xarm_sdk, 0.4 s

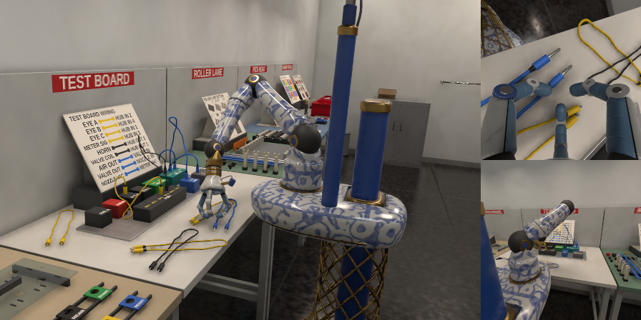R 332 176 31, -20 49 -85, 79 59 15, 32, tips 0 -23 133, 20 12 133, -21 12 133. Base. Camera -190 1457 597, 31 -92 -25, -94 -33 5
arm.set_servo_cartesian([332.4, 175.5, 30.7, 169.7, -30.7, 131.7])
arm.set_gripper_position(189)
arm.move_thumb(0.0, -23.3, 132.8)
arm.move_index(20.3, 11.6, 132.8)
arm.move_middle(-21.3, 12.3, 133.1)
base.move(0.0, 0.0, 0.0)

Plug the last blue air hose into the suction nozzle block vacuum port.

arm.set_servo_cartesian([316.9, 175.2, 13.3, 163.4, -27.8, 134.9])
arm.set_gripper_position(143)
arm.move_thumb(0.0, -20.3, 131.7)
arm.move_index(16.4, 9.7, 131.3)
arm.move_middle(-16.5, 9.4, 131.1)
base.move(0.0, 0.2, 0.0)
